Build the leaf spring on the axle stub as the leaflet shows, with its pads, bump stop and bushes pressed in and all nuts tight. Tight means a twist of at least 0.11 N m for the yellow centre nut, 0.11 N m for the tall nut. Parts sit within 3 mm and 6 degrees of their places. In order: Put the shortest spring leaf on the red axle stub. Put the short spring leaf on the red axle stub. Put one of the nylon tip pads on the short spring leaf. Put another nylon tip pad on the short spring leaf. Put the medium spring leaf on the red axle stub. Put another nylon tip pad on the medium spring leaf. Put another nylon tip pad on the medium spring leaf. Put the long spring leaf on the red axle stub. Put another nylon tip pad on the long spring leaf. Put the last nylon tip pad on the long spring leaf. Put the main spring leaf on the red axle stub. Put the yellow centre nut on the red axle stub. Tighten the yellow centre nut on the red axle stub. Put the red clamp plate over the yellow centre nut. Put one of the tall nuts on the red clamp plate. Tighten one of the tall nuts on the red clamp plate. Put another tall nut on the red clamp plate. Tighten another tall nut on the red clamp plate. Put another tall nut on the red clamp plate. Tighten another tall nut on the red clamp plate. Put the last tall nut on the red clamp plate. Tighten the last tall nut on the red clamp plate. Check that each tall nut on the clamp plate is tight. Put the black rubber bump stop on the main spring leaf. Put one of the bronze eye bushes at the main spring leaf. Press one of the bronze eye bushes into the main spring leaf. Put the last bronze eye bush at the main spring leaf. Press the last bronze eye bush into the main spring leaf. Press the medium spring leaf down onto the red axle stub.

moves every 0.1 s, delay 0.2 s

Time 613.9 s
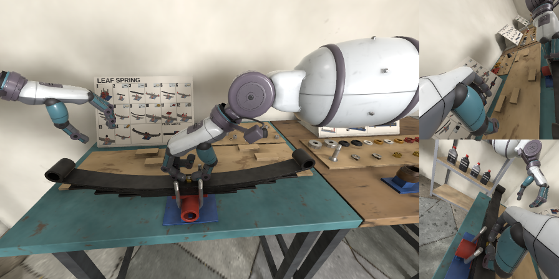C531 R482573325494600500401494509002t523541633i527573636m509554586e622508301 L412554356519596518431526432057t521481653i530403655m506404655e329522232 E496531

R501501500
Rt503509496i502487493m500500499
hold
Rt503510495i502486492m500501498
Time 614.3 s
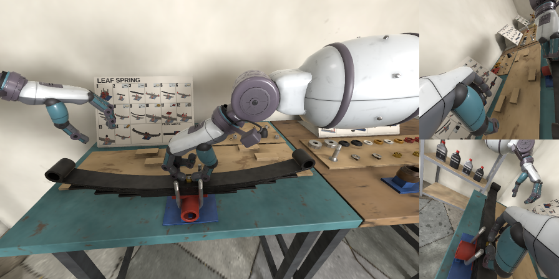C531 R482572325493600501402493517001t523542633i528573637m509554585e623507299 L412554356519596518431526432057t521481653i530403655m506404655e329522232 E496531

hold
Rt503511495i502485491
hold
Rt503513495i502484491m500500499
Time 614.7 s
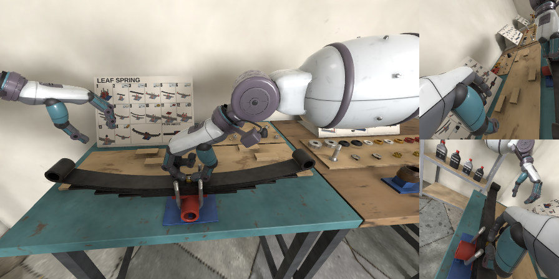C531 R482572325493600501402493517002t524542633i528573637m509555583e623507299 L412554356519597518431526432057t521481653i530403655m506404655e329522232 E496531

hold
Rt503514494i503483490m500500498
hold
hold
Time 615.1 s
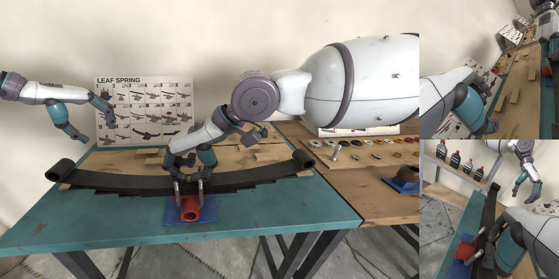C531 R482572325493600501402493517002t524542633i528573637m509555582e623507299 L412554356519596518431526432057t521481653i530403655m506404655e329522232 E496531

Rt504515493i504482489m500500499
hold
Rt503516492i504481488
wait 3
Rt503516492i503480487m500501499
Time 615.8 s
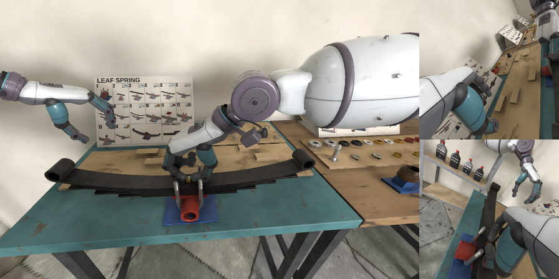C531 R482572325493600501402493517001t524542633i528573637m509555580e623507299 L412554356519597518431526432057t521481653i530403655m506404655e329522232 E496531

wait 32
Rt504516493
hold
hold
hold
hold
hold
hold
hold
hold
hold
hold
hold
hold
hold
hold
hold
hold
hold
hold
hold
hold
Ri503480486
hold
hold
hold
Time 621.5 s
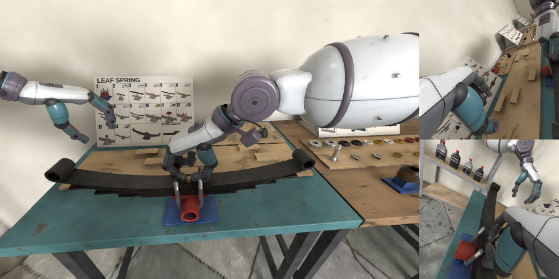C531 R482572325493600501402493517002t524542633i527573637m509556579e623507299 L412554356519597518431526432057t521481653i530403655m506404655e329522232 E496531

hold
hold
hold
hold
hold
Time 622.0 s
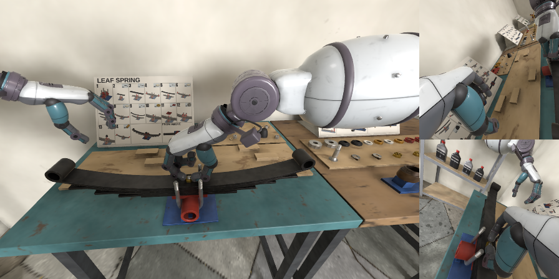C531 R482572324493600501402493517002t524542633i527573637m509556579e623507299 L412554356519596518431526432057t521481653i530403655m506404655e329522232 E496531

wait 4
R501501500500503500500
R501501500500506500500e500490497
R501501500501507500500
R501501500501507500500
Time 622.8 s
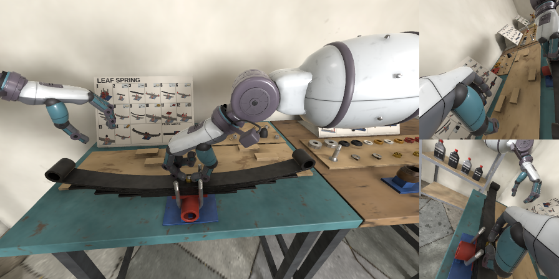C531 R482572325493600501402493519002t524542633i527573637m509556579e623506299 L412554356519597518431526432057t521481653i530403655m506404655e329522232 E496531

R501502500500508500500
R501501500500507500500e502502499
R501501500500504500500
R501501500500502501500
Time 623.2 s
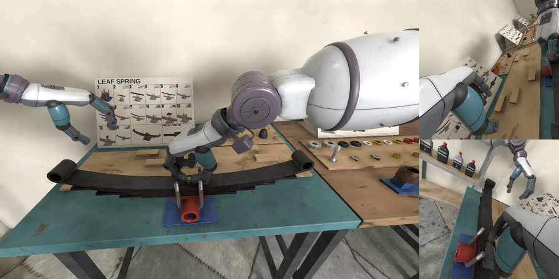C531 R482574325494600502405493530002t524542633i527573637m509556579e622503299 L412555356519596518431526432057t521481653i530403655m506404655e329522232 E496531

hold
hold
hold
hold
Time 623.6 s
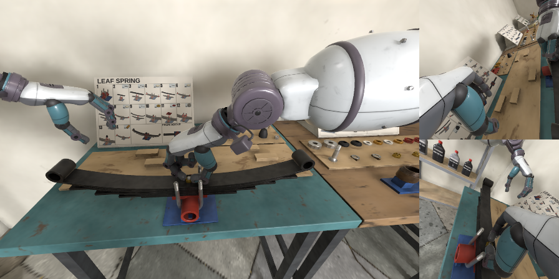C531 R482573325493600502405493532002t524542633i527573637m509556579e623504298 L412554356519596518431526432057t521481653i530403655m506404655e329522232 E496531

hold
Rt505515494
Rt504512496i503484490
Rt501504499i501494497
Rt500499500i500501500
hold
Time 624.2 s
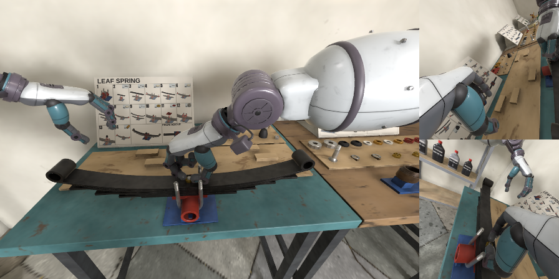C531 R482573325493600502406493532002t524541634i527573637m509556579e623504298 L412554356519596518431526432057t521481653i530403655m506404655e329522232 E496531

Rt500498500i500501500
Rt500498500i500502500
R500501500t500497500i500504500
Rt500498500
Rt500499500m500499502
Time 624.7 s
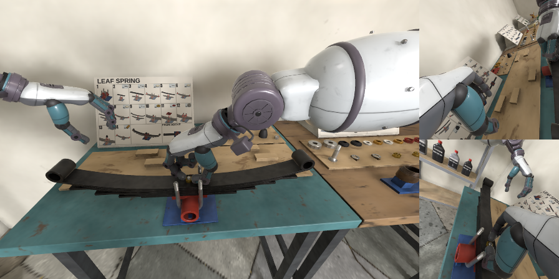C531 R483573325493600502406493532005t524540634i527575637m509556579e623504298 L412554356519597518431526432057t521481653i530403655m506404655e329522232 E496531

Rt500501500i499501499m500499507
R500500500500499500500i500500499m500500507
R500500500500492499500m500501506
R499500500500484499500m500500504
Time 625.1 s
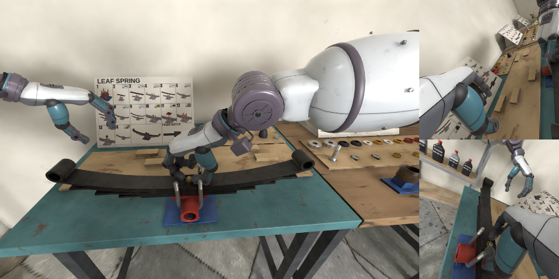C531 R483573325493600502406493532007t524539633i526578636m509555583e623504298 L412554356519597518431526432057t521481653i530403655m506404655e329522232 E496531

R499500501500480500500m499500504
R499500501500480500500m499499504
R499500501499480500500m500499503e495518510
R498500500499480500500
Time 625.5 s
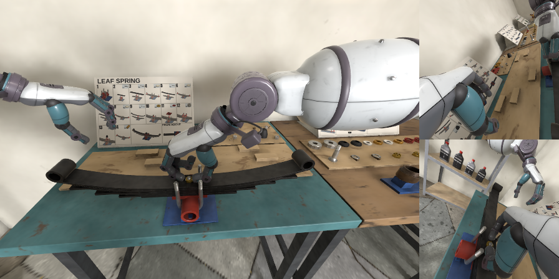C531 R482573325493600501401493510007t524539633i527578636m508555589e623509300 L412554356519597518431526432057t521481653i530403655m506404655e329522232 E496531

R498500500500480500500m500500501
R499501500500480500500m500500501
R499501501499481500500e488514512
R499501501499482500500
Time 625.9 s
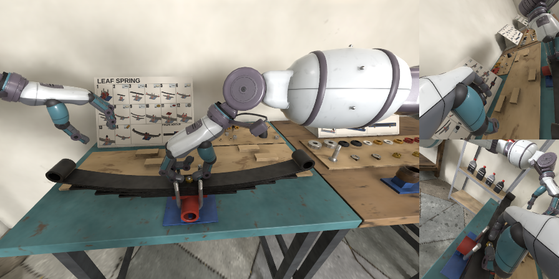C531 R482573324493600499402493481006t524539634i527578636m508554592e620517305 L412554356519597518431526432057t521481653i530403655m506404655e329522232 E496531

R499500500500488499500
hold
hold
R500500500499500500500t500501499
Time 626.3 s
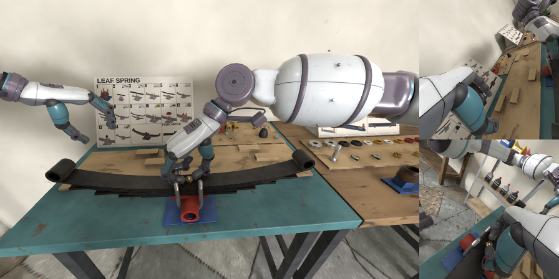C531 R482573324494600498408493460006t524539634i527578636m509554592e616522309 L412554356519597518431526432057t521481653i530403655m506404655e329522232 E496531

hold
hold
hold
hold
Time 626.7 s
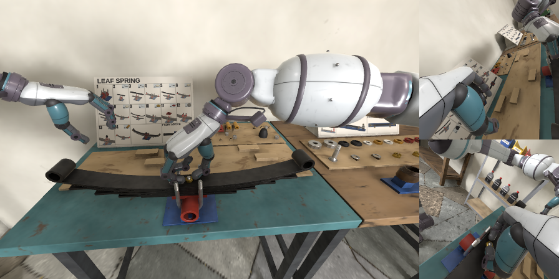C531 R482573324493600497408493460006t524539633i527578636m509554592e615522309 L412554356519597518431526432057t521481653i530403655m506404655e329522232 E496531

Rt499501500
Rt499500500i500499500m500500501
Ri500496499
Rt500499500i500495499
Ri501495500
Ri501495500
Rt500503499i500498499m500500499
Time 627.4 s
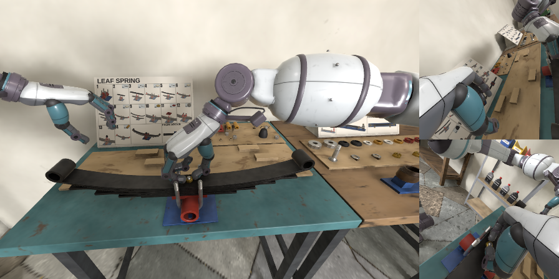C531 R482573324494600497408493461005t524539633i527574635m509554593e615522309 L412554356519597518431526432057t521481653i530403655m506404655e329522232 E496531

Rt501510497i501493496m500500496
Rt501516493i502488492
Ri503487492m500500496
Rt501510496i502490494m500500496
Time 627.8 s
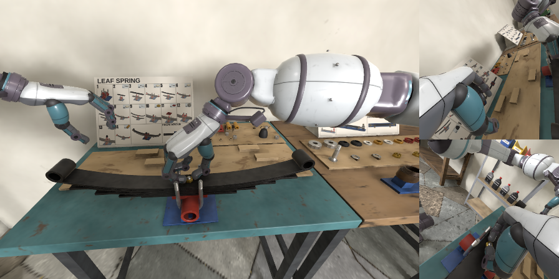C531 R482573324494600497408493461003t525540633i527573636m509554591e615522309 L412554356519596518431526432057t521481653i530403655m506404655e329522232 E496531

Rt500507497i501493496m500500496
Rt500509497i501491495m500500496
Rt501511496i502489494m500500496
R500500500500504500500t501507498i502493496m500500496
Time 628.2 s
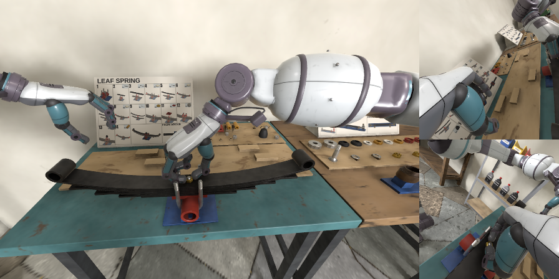C531 R482573324494600497408493461003t524540633i527573636m509554586e615522309 L412554356519597518431526432057t521481653i530403655m506404655e329522232 E496531

R500500500500511500500t501509497i502491495m500500496
R500500500500515500500t501508497i502492495m500500497e511487490
R501500499500517500500m500501497
R501500499500517500500t502507497
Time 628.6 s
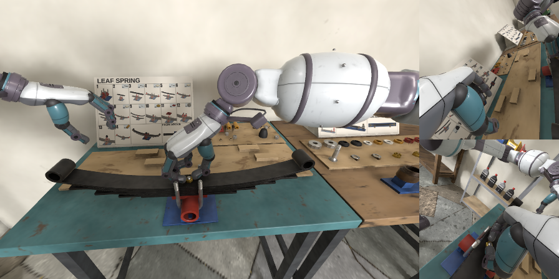C531 R482573324493600497405493470003t524540633i527573636m509555581e617521308 L412554356519596518431526432057t521481653i530403655m506404655e329522232 E496531

R501500499500517500500t503509496i501491495
R501500499501516500500t503511495i501489494
R501500499501516501500t504512494i502488493e507482489
R501501499500517501500t504514494i503487493
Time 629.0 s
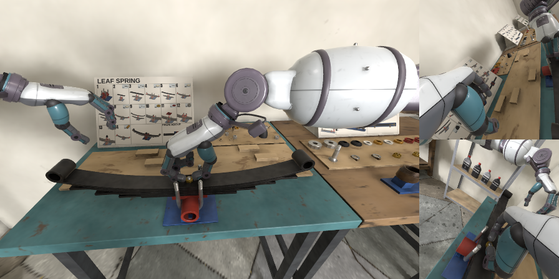C531 R482573325494600499400494494003t523540633i527573635m509556578e621515304 L412554356519596518431526432057t521481653i530403655m506404655e329522232 E496531

R501501499500517500500t504516493i503485492
R501501498500517500500t504516492i502485491
R501501498501516500500
R500501499501512500500e501494497
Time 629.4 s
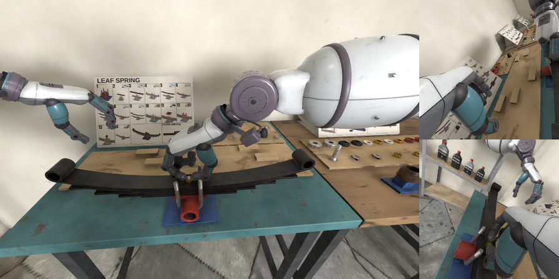C531 R482573325493600501402493518002t522541633i528573635m509556578e623507300 L412554356519596518431526432057t521481653i530403655m506404655e329522232 E496531

R500500499500506500500
hold
hold
hold
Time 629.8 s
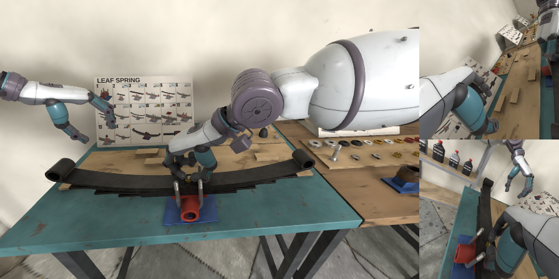C531 R482572325493600502405493532002t521541633i527573635m509556578e623504298 L412554356519597518431526432057t521481653i530403655m506404655e329522232 E496531

hold
Rt506516492
hold
Rt506515493i503486492
Rt503507497i501493496
Rt499500500i500499500
Rt500499500i500501500
hold
Rt500498500i500502500
Rt500498500i499503500m500499503
Rt501499500m500499507
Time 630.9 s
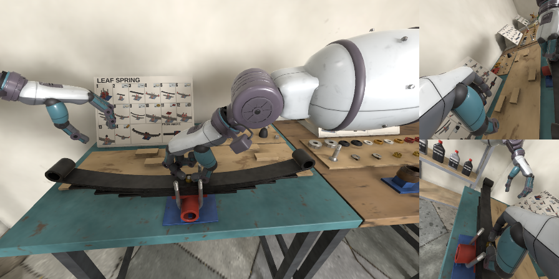C531 R482572324493600502405493532003t522540633i527574635m509556578e623504298 L412554356519597518431526432057t521481653i530403655m506404655e329522232 E496531

Rt502500500i500502500m500500507
R500501500500495500500i500501500m500500508
R500501500500487500500m500500507
R500501501500482500500m500500506
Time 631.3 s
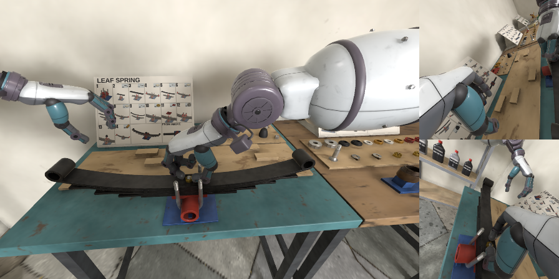C531 R482572324493600502405493531006t523539633i526576635m509555585e623504298 L412554356519597518431526432057t521481653i530403655m506404655e329522232 E496531

R500500502500480500500
R499500501500480500500m500500502e494517510
R499501500500480500500
R499501500499480500500
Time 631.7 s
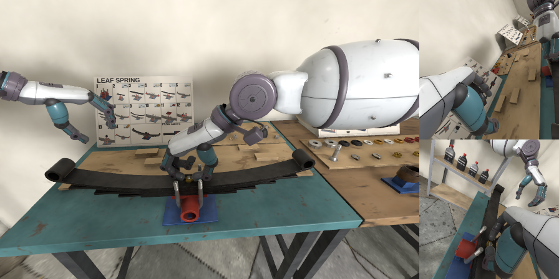C531 R482573325493600501400493506006t523539633i526577635m509555592e623510301 L412554356519597518431526432057t521481653i530403655m506404655e329522232 E496531

R499502500499480500500
R499500501500480500500t501500500e488513512
R499500500500480499500t501500501
R499499500499485499500
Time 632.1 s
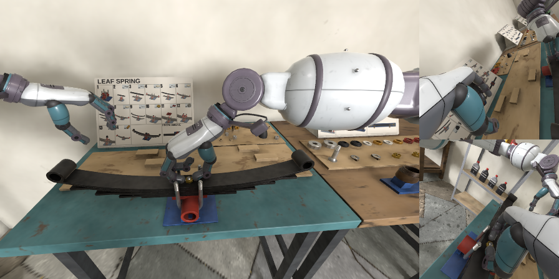C531 R482574325493600499403492477006t524539633i526577635m509554593e619519306 L412555356519597518431526432057t521481653i530403655m506404655e329522232 E496531

hold
Rt500501500
hold
hold
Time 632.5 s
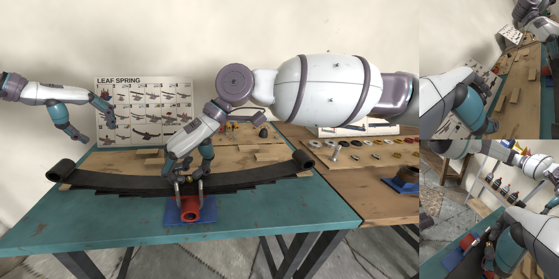C531 R482573324493600497408493460006t525539634i526577635m509554593e616522309 L412554356519597518431526432057t521481653i530403655m506404655e329522232 E496531

hold
Rt499501499
hold
Ri500499500
Rt499500500i501495500
Rt500499500
Rt500500501i500495500
Rt500503499i500498499
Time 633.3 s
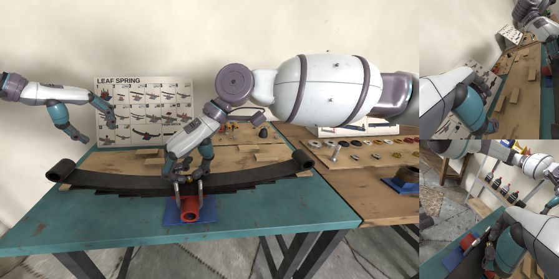C531 R482573324494600497408493461004t524539633i527574635m509554593e615522309 L412554356519597518431526432057t521481653i530403655m506404655e329522232 E496531

Rt501510496i501492496m500500497
Rt502517492i503487492m500499496
Ri503485491
Rt501512494i502488493m500500496
Rt501510496i502490495m500500496
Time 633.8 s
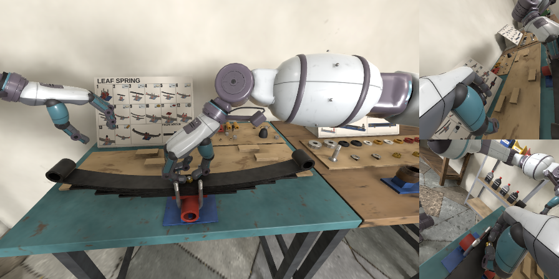C531 R482573324494600497408493461003t525540633i527573636m509554590e615522309 L412554356519597518431526432057t521481653i530403655m506404655e329522232 E496531

Rt501508497i502492496m500500496
Rm500500496
Rt500509496i501491495m500500496
R500500499500506500500t500511495i501489493m500500496
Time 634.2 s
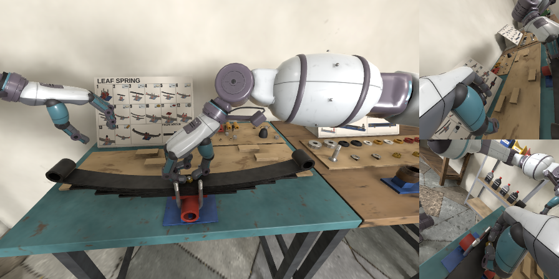C531 R482573325494600497408493461003t525540633i527573636m509554585e615522309 L412554356519596518431526432057t521481653i530403655m506404655e329522232 E496531

R501500500500513500500t500508497i501492496m500500496
R501500500501516500500m500501497e512486489
R501500500501516500500i502492495m500502498
R500500500500517500500t503510495i502490494
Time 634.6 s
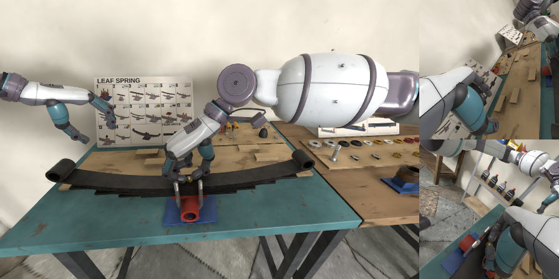C531 R482573324494600497405493469003t523540633i527574636m509554580e617521308 L412554356519596518431526432057t521481653i530403655m506404655e329522232 E496531

R500501500500517501500t503512494i502488493
R501501500500517501500t504514494i502487493e508483489
R502501499500517500500t504516493i503486493
R501501498500517500500t504517492i503485492
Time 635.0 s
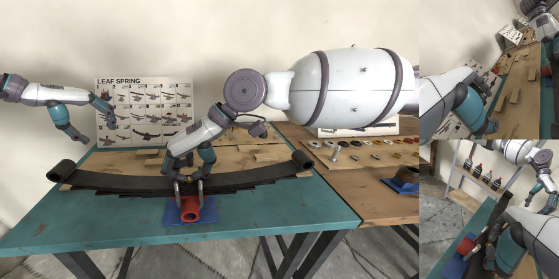C531 R482573325493600499400493493004t522540633i527573635m509556578e621515304 L412555356519597518431526432057t521481653i530403655m506404655e329522232 E496531

R501501498501516500500t505517492
R501501498501516500500
R501501499500516500500i503485491
R501501498500511500500
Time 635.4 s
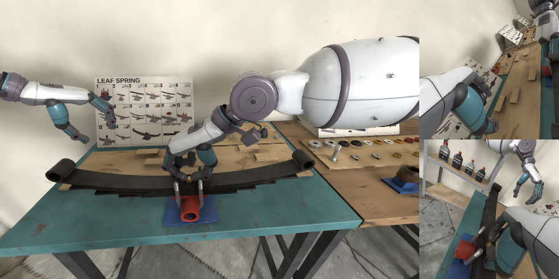C531 R482573325493600501402493517002t521541633i527573635m509556578e623507300 L412554356519596518431526432057t521481653i530403655m506404655e329522232 E496531

Re501501500
hold
hold
hold
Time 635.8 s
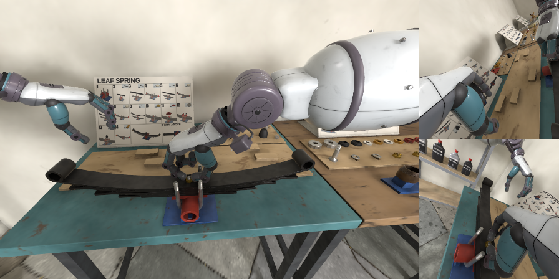C531 R483573325493600502406493532001t522542633i530573635m509556578e623505298 L412555356519597518431526432057t521481653i530403655m506404655e329522232 E496531

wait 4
Rt506516492
hold
Rt505512494i500487493
Rt502504498i500496498
Rt500499500i501500500
R500502498i501501500
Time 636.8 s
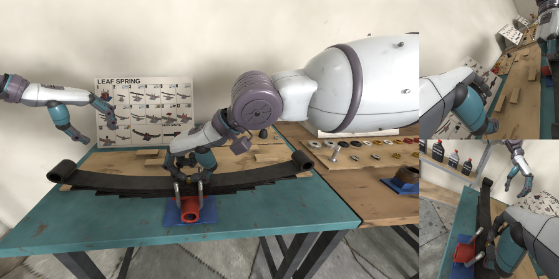C531 R483574325493600502406493532002t522542633i529573635m509556578e623506299 L412555356519597518431526432057t521481653i530403655m506404655e329522232 E496531

hold
Rt500498500i500502500
Rt500497500i500503500
hold
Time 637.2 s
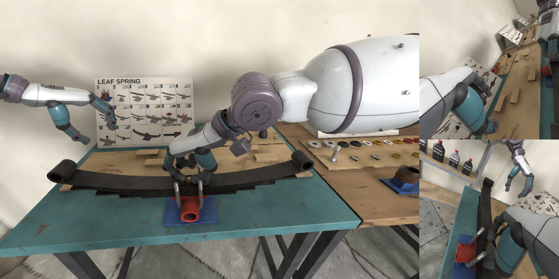C531 R483574325493600502405493532003t522541633i530574635m509556578e623506299 L412555356519596518431526432057t521481653i530403655m506404655e329522232 E496531

Ri499502500m500499504
Rt501500500i498501500m500498508
R500499500i498501500m500497507
R500494500i498500500m500498506
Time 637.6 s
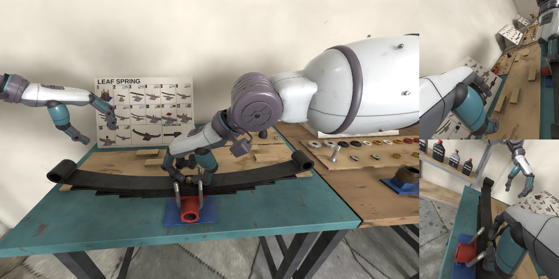C531 R483574325493600502405493532007t522539633i529577635m509555580e623506299 L412555356519597518431526432057t521481653i530403655m506404655e329522232 E496531

R499489500t501500500m500500505
R499488500500503500500m500502505
R500491500500506500500e501500499
R501494500500509500500m500501503e502505500
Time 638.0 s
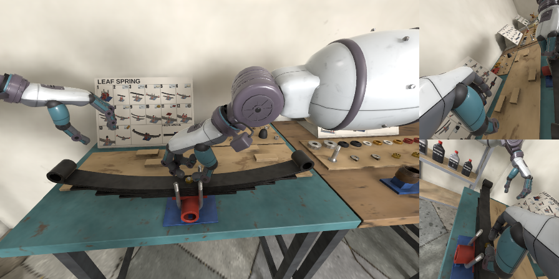C531 R482571325493600502406493532005t523539633i527577635m509553589e623505298 L412555356519597518431526432057t521481653i530403655m506404655e329522232 E496531

R501497501500512500500
R501499502500515500500i499500500
R500499502500517500500
R500499502500518500500e494500505
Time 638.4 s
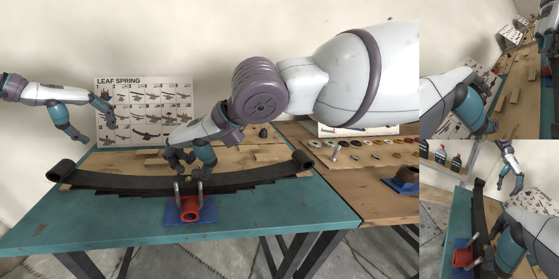C531 R483568325494600503411493546006t524539633i527577635m509554592e623505298 L412554356519597518431526432057t521481653i530403655m506404655e328522232 E496531

R500500501501518500500e493507508
R500501500501517500500
R500501499500517499500
R499499499500517499500
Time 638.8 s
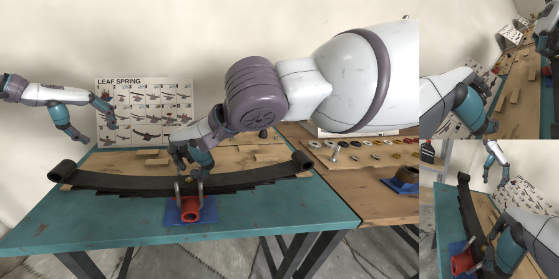C531 R483568326494600504427493567006t524539633i526577635m509554592e621504300 L412555356519597518431526432057t521481653i530403655m506404655e329522232 E496531

R499501499501517499500
R500501499501517499500
R500501499500516500500
R500501500500513500500e485490505
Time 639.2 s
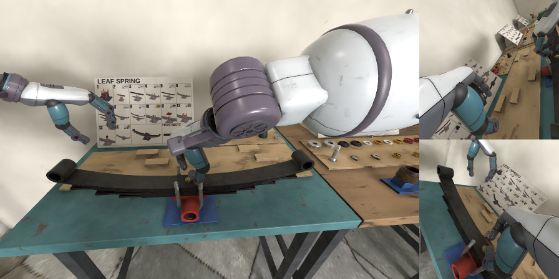C531 R483568326496600506446493584006t524539633i526577635m509554592e616502303 L412554356519597518431526432057t521481653i530403655m506404655e329522232 E496531

R500501500500512499500
R500501499500510499500
R500501499500508499500
R500505500501505499500
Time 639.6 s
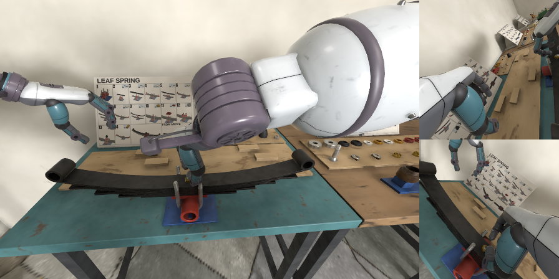C531 R483568325497600506463493593006t524539633i526577635m509554592e610498305 L412554356519597518431526432057t521481653i530403655m506404655e329522232 E496531

R500507501
R500508501500500500500
R501507500
R501505500
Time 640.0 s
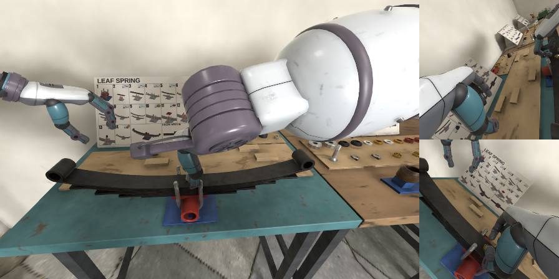C531 R483570325498600507469493595006t524539633i526577635m509554592e607498307 L412554356519597518431526432057t521481653i530403655m506404655e329522232 E496531

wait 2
Rt500501501
R500500500
R500500498t501501501
R499500497
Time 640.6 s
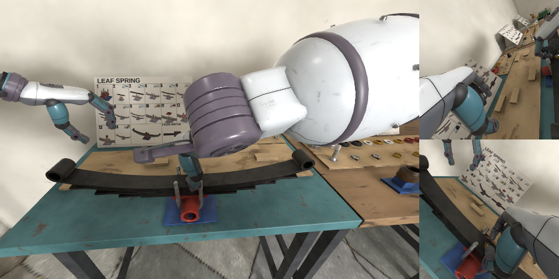C531 R483572325498600507468493595006t524539633i526577635m509554592e607499308 L412554356519596518431526432057t521481653i530403655m506404655e329522232 E496531

R500501497
R500501498
R501502498t500499500
hold
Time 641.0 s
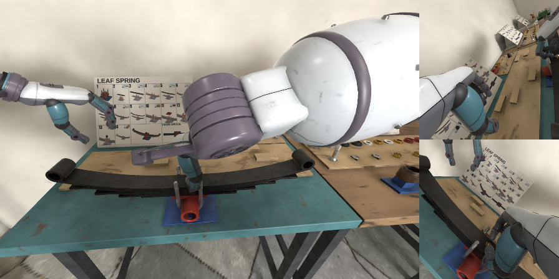C531 R483572324498600507468493595005t525540634i526577635m509554592e607499308 L412554356519597518431526432057t521481653i530403655m506404655e329522232 E496531

R501501500
hold
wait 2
Rt499504499i500497500
Rt500505499i501495500
